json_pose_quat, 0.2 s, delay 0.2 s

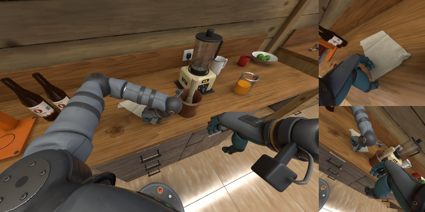R 319 -72 186, 0 0 -100, 71 71 0, 44, tips 15 18 124, 21 76 125, 4 76 125, -12 77 122, -27 79 109. L 391 195 20, 0 0 -100, -13 -99 0, 42, tips 15 -18 124, 24 -75 126, 7 -75 125, -10 -40 66, -21 -39 59. Camera 125 33 494, 59 28 -76, 43 -90 0
{"right": {"position": [0.319, -0.072, 0.186], "rotation": [0.000, 0.382, 0.924, 0.000], "gripper": 0.044, "thumb": [0.015, 0.018, 0.124], "index": [0.021, 0.076, 0.125], "middle": [0.004, 0.076, 0.125], "ring": [-0.012, 0.077, 0.122], "little": [-0.027, 0.079, 0.109]}, "left": {"position": [0.391, 0.195, 0.020], "rotation": [0.001, -0.998, 0.065, 0.000], "gripper": 0.042, "thumb": [0.015, -0.018, 0.124], "index": [0.024, -0.075, 0.126], "middle": [0.007, -0.075, 0.125], "ring": [-0.010, -0.040, 0.066], "little": [-0.021, -0.039, 0.059]}}

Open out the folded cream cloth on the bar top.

{"right": {"position": [0.318, -0.073, 0.186], "thumb": [0.015, 0.017, 0.124], "middle": [0.004, 0.077, 0.125]}, "left": {"position": [0.391, 0.195, 0.014], "index": [0.024, -0.076, 0.126], "middle": [0.007, -0.074, 0.125], "little": [-0.021, -0.040, 0.058]}}
